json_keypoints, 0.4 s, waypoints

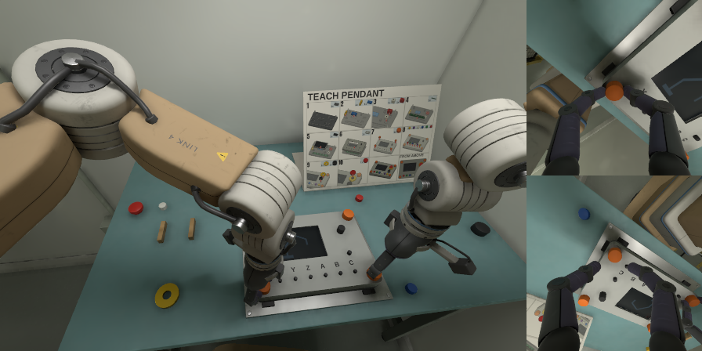R 310 -227 109, 0 0 -100, -65 76 0, 40, tips 0 -28 146, 0 28 147. L 265 14 63, 0 0 -100, 87 -49 0, 22, tips 0 20 146, 0 -19 146. Base. Camera 100 3 564, 69 5 -72, 7 -100 0
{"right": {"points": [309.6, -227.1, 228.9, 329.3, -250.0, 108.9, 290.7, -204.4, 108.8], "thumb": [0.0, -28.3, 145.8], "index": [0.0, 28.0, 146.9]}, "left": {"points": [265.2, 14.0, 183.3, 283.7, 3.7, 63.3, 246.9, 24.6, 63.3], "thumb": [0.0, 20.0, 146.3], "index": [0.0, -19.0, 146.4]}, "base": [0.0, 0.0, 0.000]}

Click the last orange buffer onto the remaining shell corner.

{"right": {"points": [306.9, -253.0, 218.6, 322.9, -271.4, 98.7, 291.7, -234.6, 98.5], "thumb": [0.0, -24.8, 145.3], "index": [0.0, 21.5, 145.4]}, "left": {"points": [265.4, 14.2, 184.1, 283.8, 3.9, 64.1, 247.1, 24.8, 64.1], "thumb": [0.0, 21.5, 146.4], "index": [0.0, -19.6, 146.5]}}
